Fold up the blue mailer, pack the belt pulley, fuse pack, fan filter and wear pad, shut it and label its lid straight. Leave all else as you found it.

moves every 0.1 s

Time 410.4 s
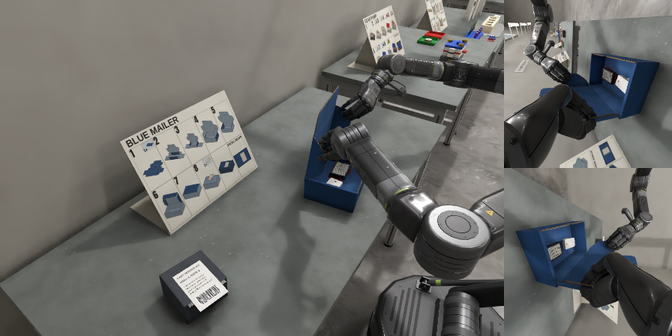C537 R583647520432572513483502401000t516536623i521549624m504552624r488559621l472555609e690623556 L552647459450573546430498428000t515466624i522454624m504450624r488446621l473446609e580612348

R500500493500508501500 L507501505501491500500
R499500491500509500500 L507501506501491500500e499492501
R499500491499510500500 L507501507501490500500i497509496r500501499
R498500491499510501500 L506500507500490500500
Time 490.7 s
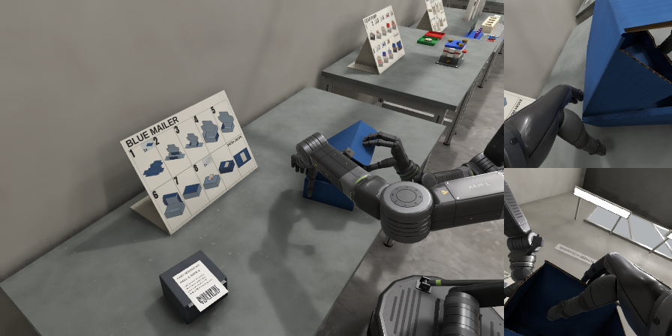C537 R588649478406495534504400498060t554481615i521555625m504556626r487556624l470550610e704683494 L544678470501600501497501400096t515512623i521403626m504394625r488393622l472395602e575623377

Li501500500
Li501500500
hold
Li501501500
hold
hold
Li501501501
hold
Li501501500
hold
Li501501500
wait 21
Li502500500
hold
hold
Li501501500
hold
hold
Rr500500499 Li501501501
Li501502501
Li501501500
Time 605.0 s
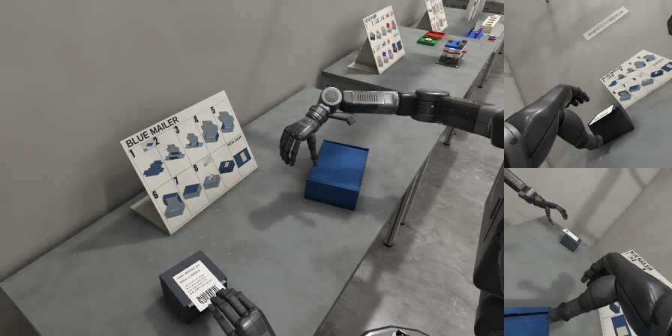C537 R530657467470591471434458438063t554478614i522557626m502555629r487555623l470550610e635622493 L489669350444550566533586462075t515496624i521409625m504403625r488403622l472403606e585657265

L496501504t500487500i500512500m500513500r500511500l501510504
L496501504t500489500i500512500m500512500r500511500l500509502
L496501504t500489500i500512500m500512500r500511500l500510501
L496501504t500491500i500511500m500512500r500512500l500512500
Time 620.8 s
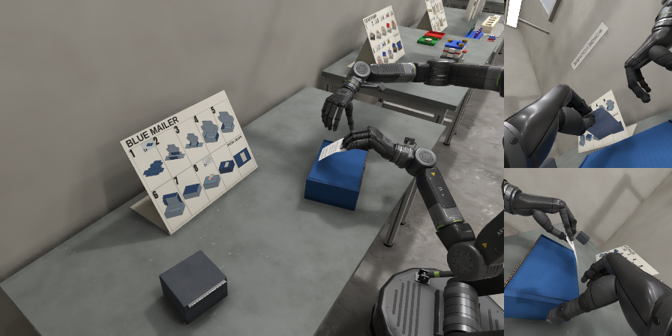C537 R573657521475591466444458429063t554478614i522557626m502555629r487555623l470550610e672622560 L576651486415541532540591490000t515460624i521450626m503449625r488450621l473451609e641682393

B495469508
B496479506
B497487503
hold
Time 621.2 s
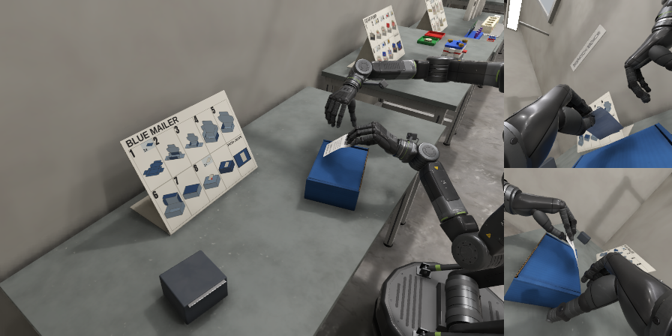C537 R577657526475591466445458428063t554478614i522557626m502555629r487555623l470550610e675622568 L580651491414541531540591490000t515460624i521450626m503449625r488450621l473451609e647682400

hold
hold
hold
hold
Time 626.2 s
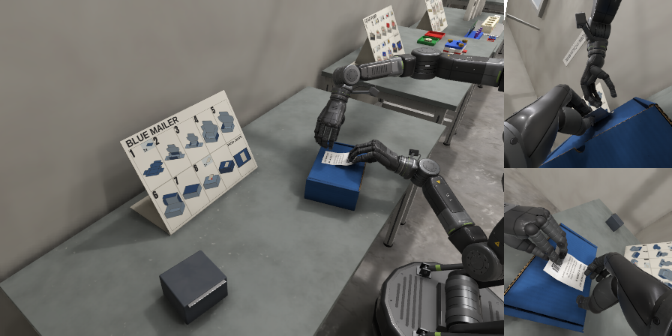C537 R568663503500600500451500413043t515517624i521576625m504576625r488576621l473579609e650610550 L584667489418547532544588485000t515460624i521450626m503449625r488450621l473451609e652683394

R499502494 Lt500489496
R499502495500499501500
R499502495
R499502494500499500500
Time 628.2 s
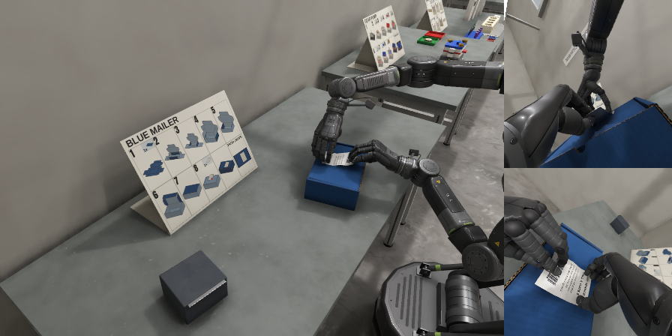C537 R565670495500600499454499411044t515517624i521576625m504575625r488576621l473579609e646615543 L584667489418547532544588485000t514460624i521450626m503449625r488450621l473451609e652683395

R501505499m500501501
R501506500
R501506500500499500500m500502501e500500499
Rt499502500i500501500
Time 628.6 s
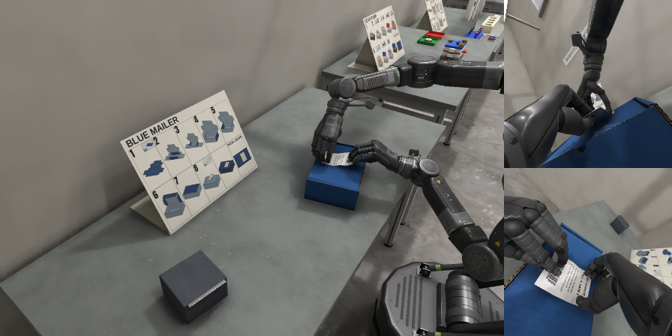C537 R565670495500600499454499411044t515516624i521576625m504575625r488576621l473579609e646615543 L584667489418547532544588485000t514460624i521450626m503449625r488450621l473451609e652683395

Rt499502500
Rm500503501
hold
Lt500492497m501502499
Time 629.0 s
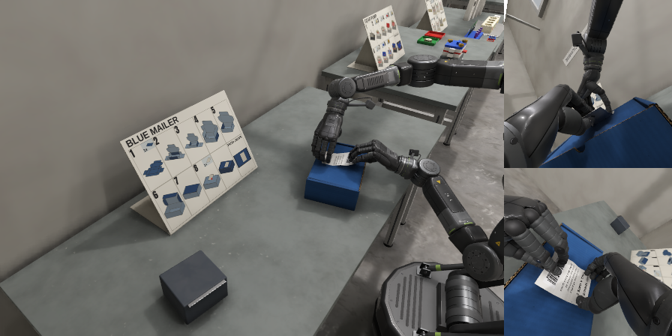C537 R565670495500600499455499411044t516517624i521576625m504575625r488576621l473579609e646614542 L584667489418547532544588485000t514460624i521450626m503449625r488450621l473451609e652683394

R501506500500500500500t499503500m501504502 Lt500497499i500501500m500501500
Rt498503500 L501498500t500501500i500499500m500499500r500499500l500499500
L501497500t500501500i500498500r500498500l500498500
L502496499t500502500i500498500m500498500r500497500l500497500
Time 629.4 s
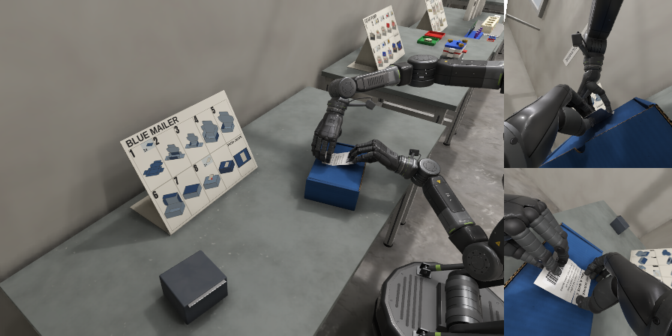C537 R565670495499600499455499411044t516517625i521576625m504575625r488576621l473579609e646614543 L584667489418547532544588485000t514461624i521449626m504448625r488450621l473451609e652683395

Rm500504501 L504497498t500502500i500497501m500497500r500497500l500497500
Rm500505501 L508497497t500505500i500493501m500493500r500493500l499493500
L512497495t501507499i500490500m500492500r500491500l499488500
Rm499504501 L515496494t501507499i500493499l500491500
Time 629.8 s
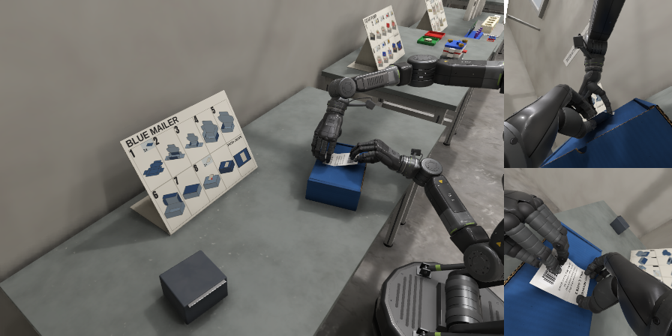C537 R565670495499600499455499411043t516518624i521576625m505577625r488576621l473579609e646614543 L585666488418547532544588485012t514469625i521442626m504442625r488442621l472443609e653683394

L517497493l500493500e507501492
Rt496500499m499502501 L517497493l500497500e507501492
L518497492e509501491
Rt496498500 L519497491t499498500
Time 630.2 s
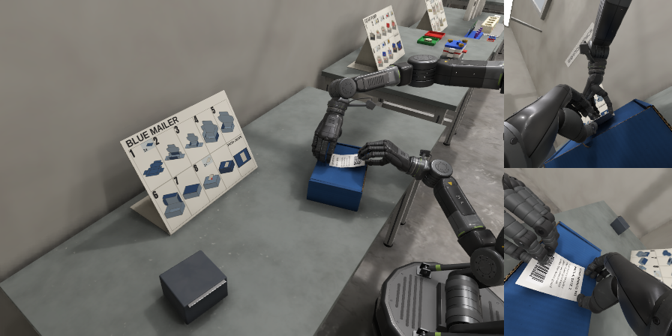C537 R565670495499600499455499411042t515520624i521576625m504578625r488576621l473579609e646614543 L592665486418547532544588485020t515473624i521438626m504439625r488438621l472436609e657684391

L516497491t500496501
Rt497498501m500501502 L514498492t500495501
Rt498497500 L511498493
Rt498497500 L508498495t500498500
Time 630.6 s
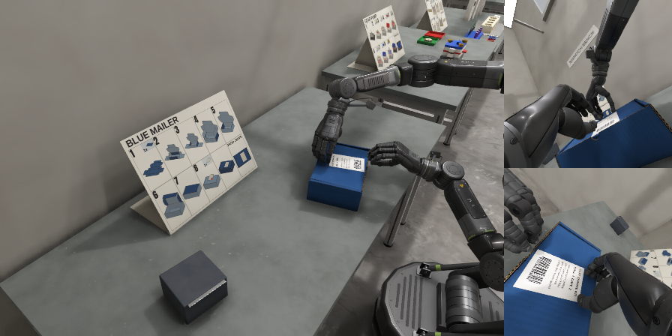C537 R565670494499600499455499411042t515520624i521576625m504577626r488576621l473579609e646614543 L598664483418547532544588485016t515469625i521438626m504439625r488438621l472436609e661684387

Rt498497500m500501501 L504498497
Rt498497501
Rt499497501
hold
hold
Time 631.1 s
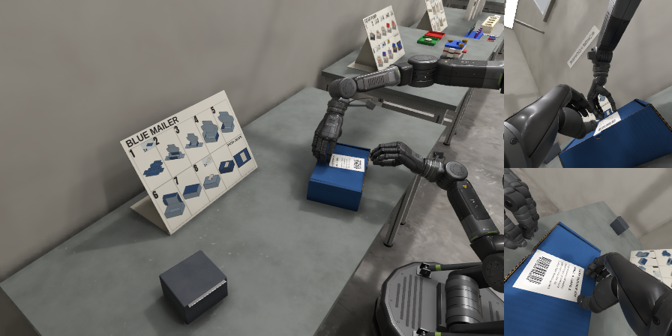C537 R565670494499600499455499411043t514519624i521576625m504577626r488576621l473579609e646614543 L599664481418547532544588485015t515468625i521438626m504439625r488438621l472436609e661684386

Rt499496500
Rm499501500
Rt500496500 L499500502
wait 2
Rt500495501m500500501
Rt501495501
hold
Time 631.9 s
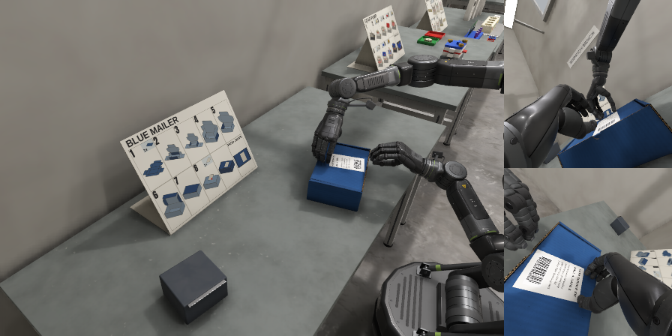C537 R565670494499600499455499411043t514518624i521576625m504576626r488576621l473579609e646614542 L599664482418547532544588485015t515468625i521438626m504439625r488438621l472436609e661684387

hold
Rm500501500
hold
Rt501495500
hold
R502504502 Lt500504500i500496500m500496500r500495500l500495500
R502499502 Lt500510500i500490500m500490500r500490500l500490500
R502494503500502499500 Lt500515500i500485500m500485500r500485500l500487500
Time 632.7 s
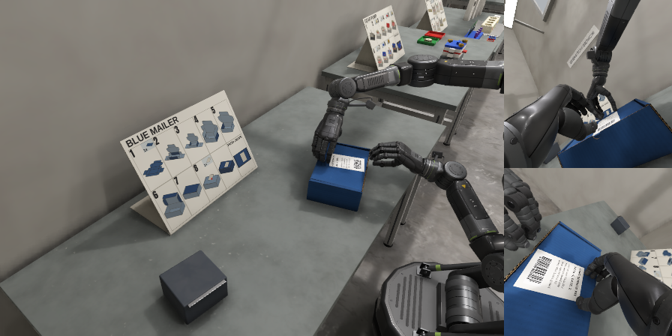C537 R565670495500600500455499411048t515514624i521576625m504578625r488576621l473579609e646614543 L599664482418547532544588485026t515474625i521432626m504432625r488432621l472429609e661684387

R503490503500506500500t501499500m501499500 L501501501499500499500t500518500i500483500m500483500r500484500l500486500
R505488505500509500500t500503500 L502503501499499498500t500517500i500484500m500483500r500483500l501486500
R509490509500512500500m500499500 L502505501499499497500
R512493512500513500500t500503500 L502506501499499496500
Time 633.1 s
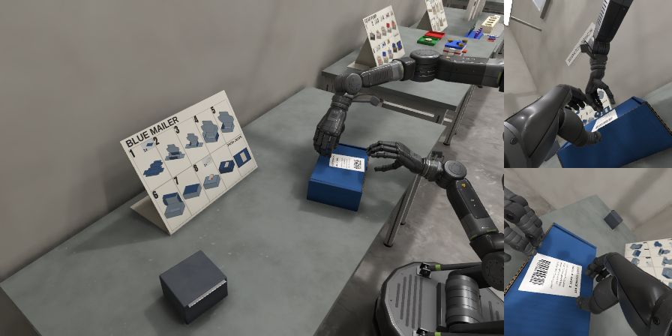C537 R567666498500600500443500418045t515516624i521576625m504577625r488576621l473579609e649611548 L599666482419550531547587484063t515492625i521414626m503414625r488413622l473413609e662684388

R513495513500514500500 L502507501498499496500
R512497511500514500500t500501500 L503507501498499496500l499498500
R511499510500514500500e514489516 L502507501499499497500
R510500509500513500500e512488514 L501506501499499497500
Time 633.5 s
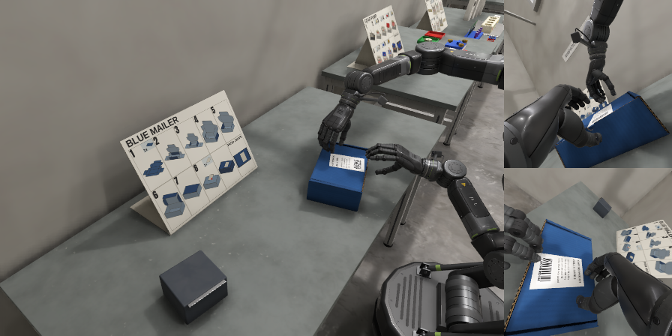C537 R572666502499600500428499430044t515517624i521576625m504576626r488576621l473579609e655608556 L600669483421554528552584483065t515493625i521414626m503413625r488412621l472411609e664684389

R509500508500513500500 L501506500499499496500
R509501508500513500500 L501507501498499496500
R509501508500514500500 L500506501499499497500
R509502508500514500500 L500506502499499498500
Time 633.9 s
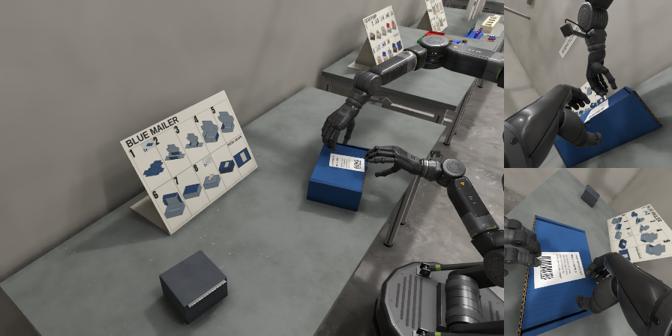C537 R575666506499600500416499445044t515517624i521576625m504576626r488576621l473579609e660604560 L600672483423559526556581482065t515493625i521414626m503413625r488412621l472411609e665685391

R510503508500513500500 L500506501499500498500
R509504508500512500500 L499506501499500497500
R507506507500510500500 L498506501499500497500
R505507505500506500500 L497506502500499497500
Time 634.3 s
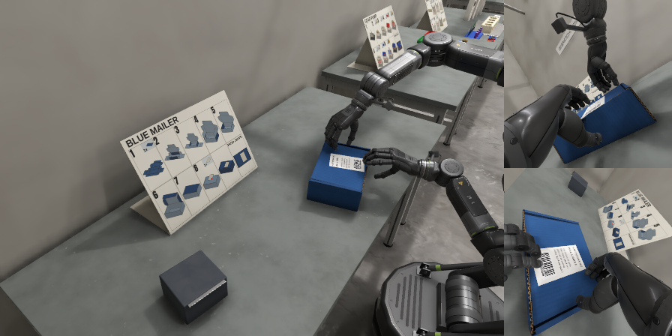C537 R578669509499600500409499459044t515517624i521576625m504576626r488576621l473579609e663602563 L600675484426562525559579481065t515493625i521414626m503413625r488412621l472411609e666685392

R503506503500503500500 L497506503500500498500
R501504500 L497506503500500498500
R500503498 L497504502499500498500
L498502501
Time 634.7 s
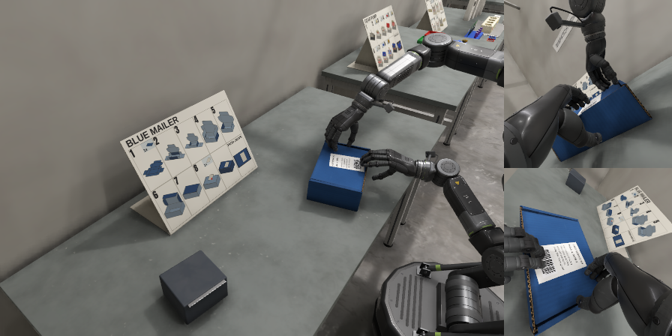C537 R579670510499600499408499460044t515517624i521576625m504576625r488576621l473579609e664603563 L599677486427564525561577481065t515493625i521414626m503413625r488412621l472411609e666685394

R501501499
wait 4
Rm501501500
L501499498
hold
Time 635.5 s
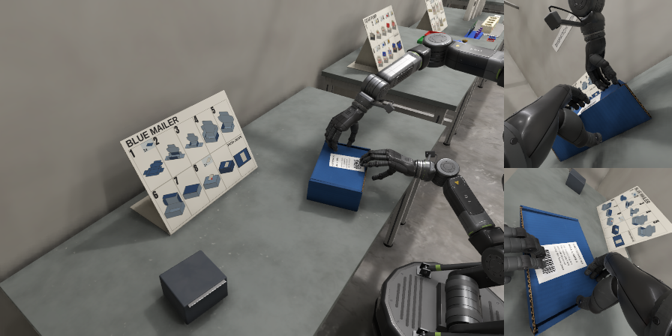C537 R579670510499600499408499460044t515517624i521576625m504576625r488576621l473579609e664603564 L599678486427564524561577480065t515493625i521414626m503413625r488412621l472411609e666685394

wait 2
Rm500501501
L500500499503500499500
L499500500505500498500e498499499
L499500500504500498500e498499499
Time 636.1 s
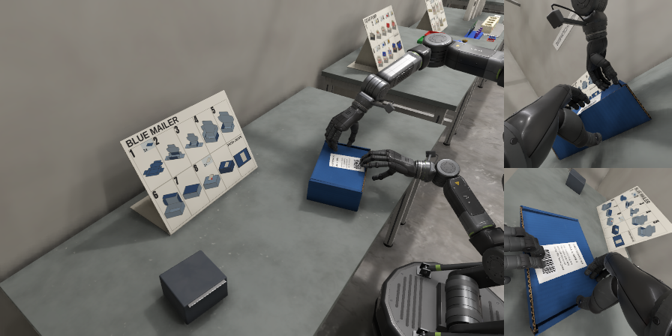C537 R579670510499600499408499460044t515517624i521576625m504576625r488576621l473579609e664603564 L599678486428564527562576483065t515493625i521414626m503413625r488412621l472411609e666685393

L500500500502500499500e498499499
hold
Rm499501501
L500500499
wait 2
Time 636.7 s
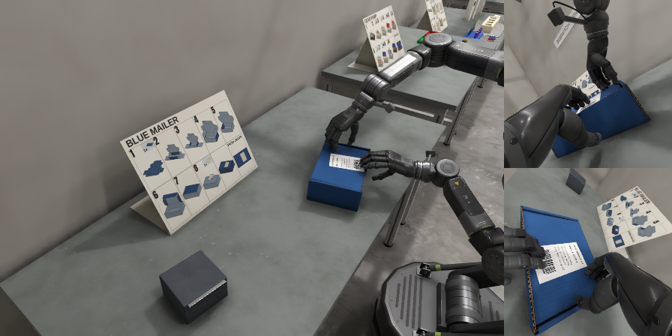C537 R579670510499600499408499460044t515517624i521576625m504576625r488576621l473579609e664603563 L599678486429565528563576484065t515493625i521414626m503413625r488412621l472411609e665685393

L500500499
L500501499
Rm500502500
hold
L500500500
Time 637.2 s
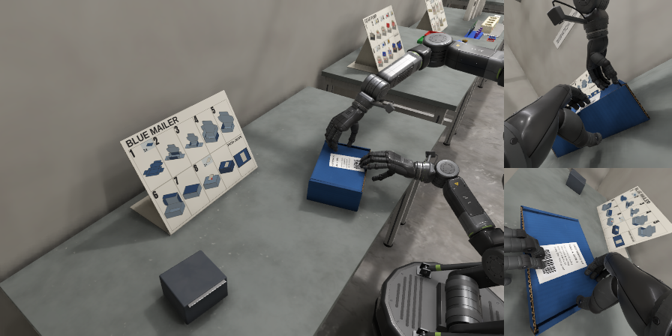C537 R579670510499600499408499460044t515517624i521576625m504576625r488576621l473579609e664603563 L599679486429565528563576484065t515493625i521414626m503413625r488412621l472411609e665685393

hold
Rm501502501
hold
L500500499
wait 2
L500500499
hold
Rm500501501 L500501499
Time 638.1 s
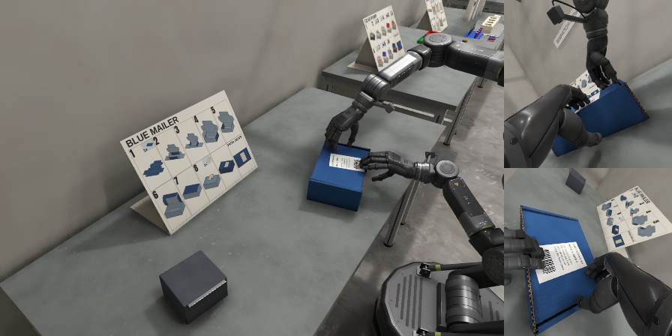C537 R579670510499600500408499460044t515517624i521576625m504576625r488576621l473579609e664603564 L599679486429565528563576484065t515493625i521414626m503413625r488412621l472411609e665685393

hold
Rm499501501
L500500500m501501500
hold
R500499499500500500500m500502501 L500499499
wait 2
Lm500502500
hold
L500500500
Rm500501500
R500501499
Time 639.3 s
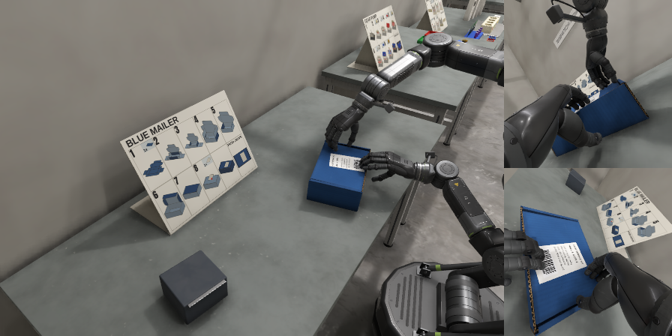C537 R579670510499600499408498460044t515517624i521576625m504577626r488576621l473579609e664603564 L599679486429565528563576484065t515493625i521413626m504413625r488412621l472411609e665685393

R500502499
Rm500501500
L499500499m499502500
L498500499500501500500
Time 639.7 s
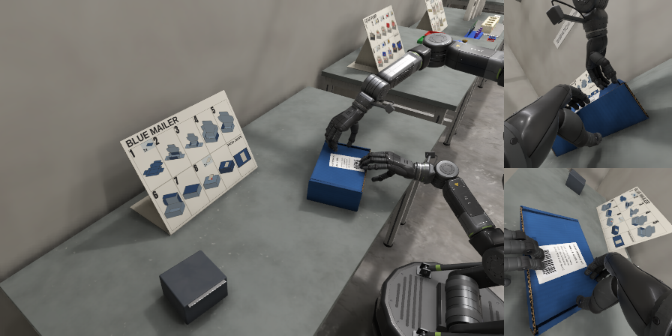C537 R579670510498600499408498460044t515517624i521576625m504576625r488576621l473579609e664603564 L599679486429564528563576484065t515493625i521413626m504413625r488412621l472411609e665685393

L498500499500502500500
L497500499500502500500
L496500499500502500500m500502500
L496500499500503500500
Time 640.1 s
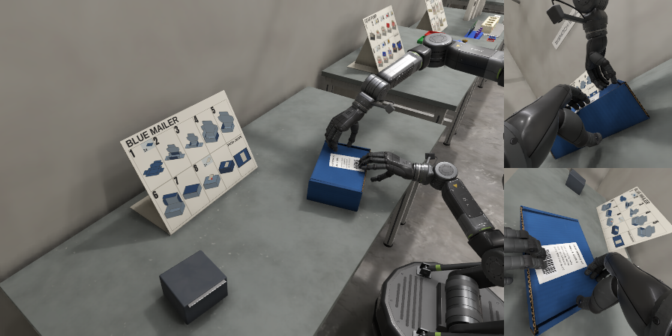C537 R579670510498600499408498460044t515517624i521576625m504576625r488576621l473579609e664603564 L598679486429564530562577482065t515493625i521413626m503413625r488412621l472411609e664685391

L496500498500503499500
L496501498500503499500m501501500
L495501499500503500500
L496501499500503500500
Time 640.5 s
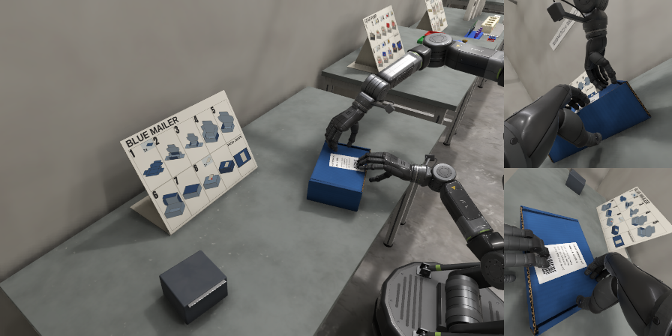C537 R579670510498600499408498460044t515517624i521576625m504576625r488576621l473579609e664603564 L596679485431564533561577480065t515493625i521413626m504413625r488412621l472411609e662684389

L496501499500503499500
Rm501501501 L496500499500503499500
L496500499500503499500
L496500500
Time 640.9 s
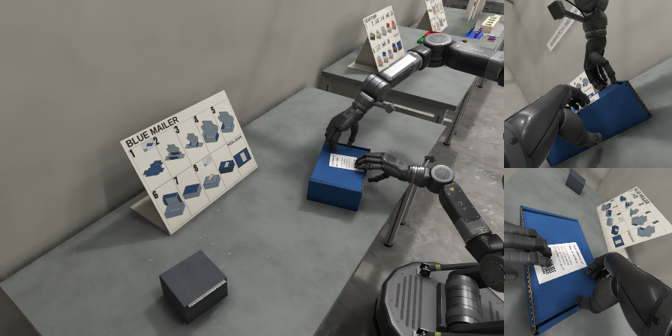C537 R579670510498600499408498460044t515517624i521576625m504576625r488576621l473579609e664603564 L595679485432565536561576477065t515493625i521413626m504413625r488412621l472411609e660684387

L497501500500501500500
L498501500500501500500m499502501
hold
hold
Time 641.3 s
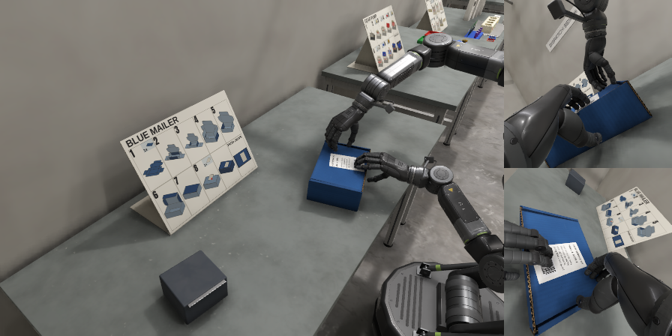C537 R579670510498600499408498460044t515517624i521576625m504576625r488576621l473579609e664603564 L595679486432564536560576476066t515493625i521413626m504413625r488412621l472411609e659684386

Rm500501501 Lt506501500i500496500m500495500r500495500l500495498
Lt520502499i500496501m500481499r500487500l500486494
Lt520502499i501480497m501480499r499483498l499487494
L500499499t518501498i501482496m501480497r499485498l498488494
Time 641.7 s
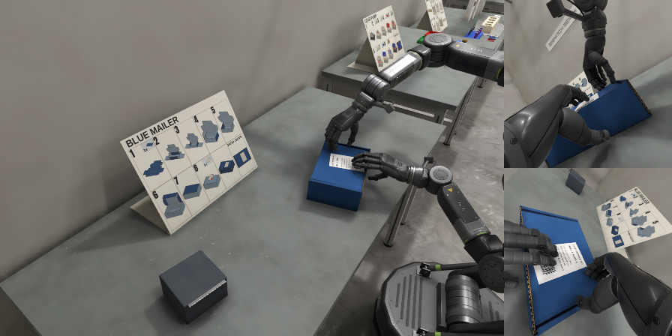C537 R579670510498600499408498460044t515517624i521576625m504576625r488576621l473579609e664603564 L595680486433565536560576476083t534495624i521401625m504395625r487398621l472399604e659684386

Rm500502500 Lt516500497i501483496m500484497r499488498l497492495
Lt516500496i501490497r500492499
Rm499502500 Lt514499496i500494498m499493499r500493499l498493495
Lt512499496i500494497m500497500r500495499
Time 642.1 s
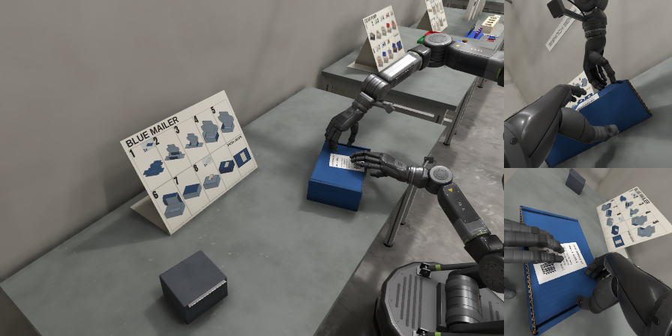C537 R579670510498600499408498460044t515517624i521576625m504576625r488576621l473579609e664603564 L595680485433565536560576476096t552495620i522387621m504381622r487387619l470393601e659684386

Lt510499496
Rm500502501 Lt508499497l499496497
Lt506499498
Lt504500498
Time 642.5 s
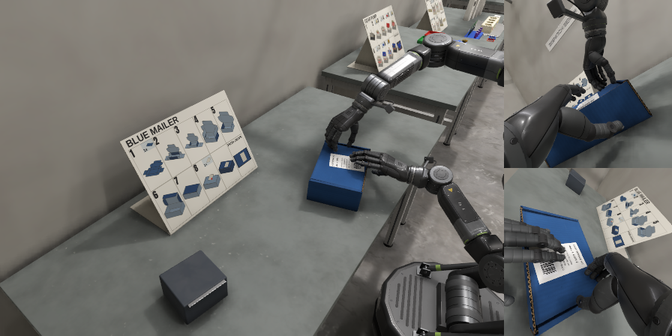C537 R579670510498600499408498460044t515517624i521576625m504576625r488576621l473579609e664603564 L595680485433565536560576476096t562494616i522383619m504380623r487385619l469390599e659684386

Lt504500498
Lt505499498
hold
Lt504499498
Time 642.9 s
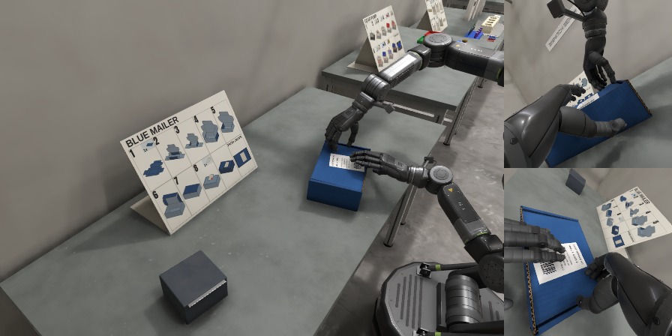C537 R579670510498600499408498460044t515517624i521576625m504576625r488576621l473579609e664603564 L595680485433565536560576476096t567493614i522383619m504380623r487385619l469390598e659684386

Lt504499498
Lt504499497
Lt501501500
Lt503495498
hold
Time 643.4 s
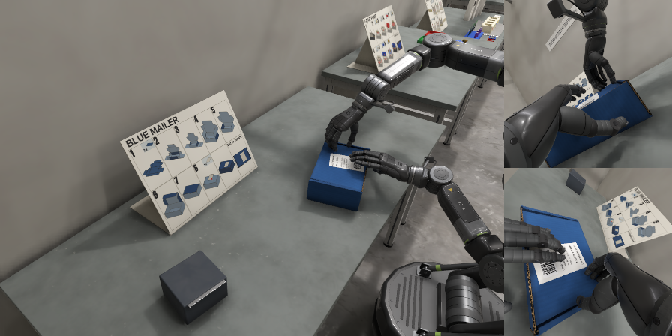C537 R579670510498600499408498460044t515517624i521576625m504576625r488576621l473579609e664603564 L595680485433565536560576476096t570493612i522383619m504380623r487385619l469390598e659684386

Lt503495498
Rm501502502 Lt503497498
Lt503497498
hold
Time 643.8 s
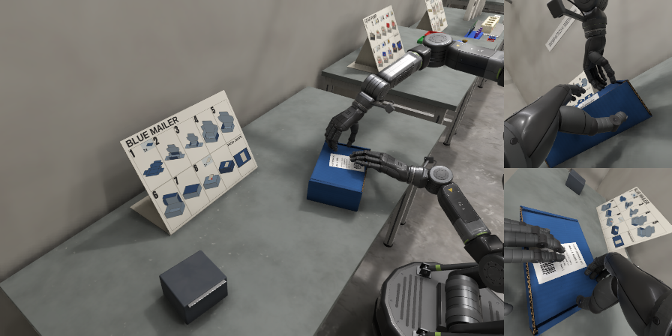C537 R579670510498600499408498460044t515517624i521576625m504576626r488576621l473579609e664603564 L595680485433565536560576476090t575486609i522383619m504380623r487385619l469389598e659684386

Rm500503501 Lt503498498
Lt503499498
hold
Lt503499498
Lt503499498
Rm500503500
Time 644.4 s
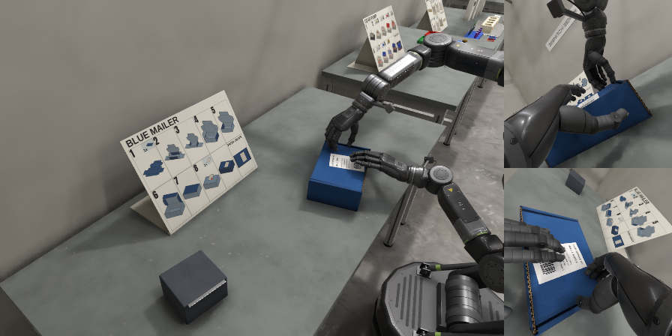C537 R579670510498600499408498460044t515517624i521576625m504576626r488576621l473579609e664603564 L595680485433565536560576476088t580485606i522383619m504380623r487385619l469389598e659684386

L501499500t503499498
R501503500 L506499500499499499500t503499498
R500503500 L511500500498498498500
R501504500 L514501499498497497500t503499498
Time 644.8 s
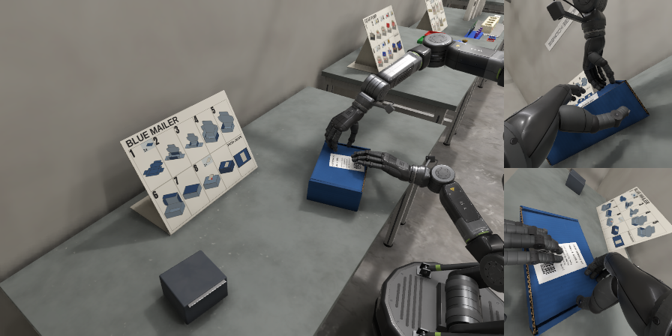C537 R579670510498600499408498460044t515517624i521576625m504576625r488576621l473579609e664603564 L597680485433566535562575476087t583483603i522383619m504380623r487385619l469389598e661684387

R500505500 L513501500498497497500
R500506500 L511502500497497497500t503499498
R501508500t499501500 L508503500497497497500t503499497
R501509500 L506504500497497497500t506498494
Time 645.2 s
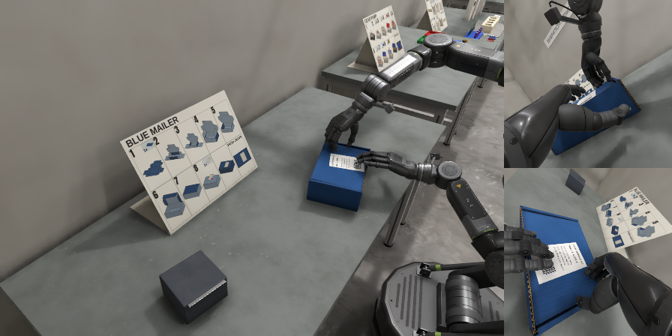C537 R579670510498600499408498460044t515517624i521576625m504576625r488576621l473579609e664604563 L602681485434570529565572476086t587482601i522383619m504380623r487385619l469388597e665684390

R501510500m499504502 L503505501498498497500t510496490
L501507501498499498500t513494486
R500511500 L499509500499499499500t513493483
Ri501500501 L499509499t512492482
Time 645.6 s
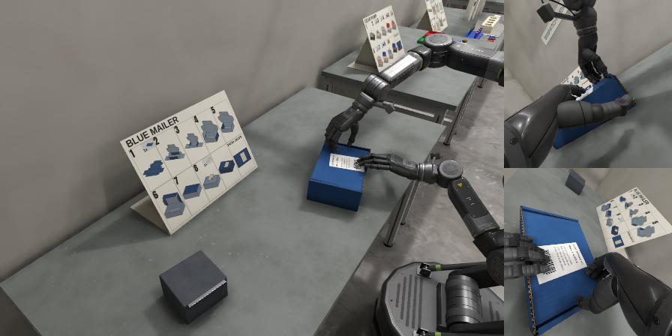C537 R579670510498600499408497460044t515517624i521576625m504576625r488576621l473579609e664604563 L603684485436572526568569476080t600476586i522383619m504380623r487385619l469388597e667685392

L499507500t510492482
R501511501t499502500 L498505500t508492483
Rt499503500m500505502 L498505500t506492485
L498505500t504493487i501500500m500502501r500502501
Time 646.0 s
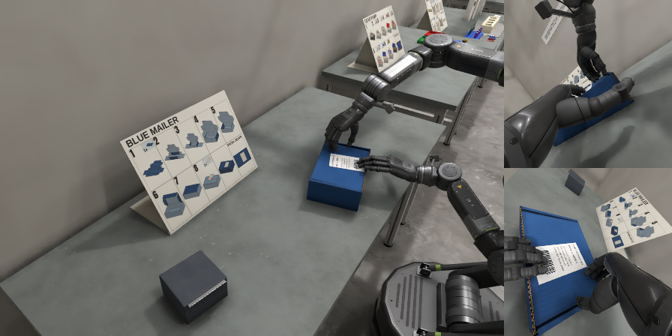C537 R579670510497600499408497460044t515516624i521576626m504576625r488576621l473579609e664604564 L603685485435571526567570476071t612466565i522382619m504379622r487383618l469388597e667685391

Ri501501500 L498506500t503494488i501504502m500503502r499503502
Rt499503500 L498505499t502495490i501508504m500506503r499505503
L498504498500501498500m500508503r499508504e495500495
L498504497499502498500m500510503r500510504
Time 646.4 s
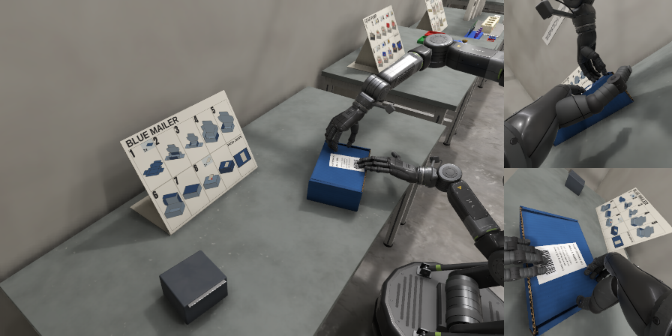C537 R579670510497600499408497460044t515517625i522576626m504576625r488576621l473579609e664604563 L603686485435571527567571476064t615459551i523383619m504378623r487383618l469388597e667685390

L497505496499503498500i500508504m499511503r500511504
Ri500501500 L497506495499503498500t500499499i499508504r500510503
L497506494500504497500t500499498i499507503r499508502
Rt499503499m500505501 L497507494500503497500i498504502r499507501
